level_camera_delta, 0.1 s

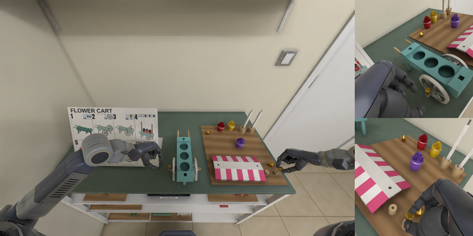R 472 543 273, -34 93 -16, -41 0 91, 3, tips 15 33 124, 16 57 125, 7 45 63, -10 42 56, -22 42 51. L -82 471 257, 36 91 -18, -43 0 -90, 14, tips 15 -26 124, 15 -68 126, 7 -44 74, -10 -40 66, -22 -40 59. Base. Head 0 41. Camera 608, 0 66 75, 100 0 0

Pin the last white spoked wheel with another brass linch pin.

R499487500500500500497t501509498i502492497m500500500r500500500l501500500 L500500500500500500501t500500500i500500500m499500500r500500500l500500500 B500500500
